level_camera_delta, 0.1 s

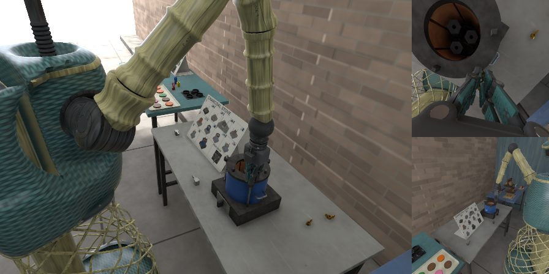R 204 656 745, 1 100 0, 66 0 -75, 8. Base. Camera 892, 2 54 84, 100 -3 0

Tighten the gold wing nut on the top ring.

R499500500500559500501 B500500500
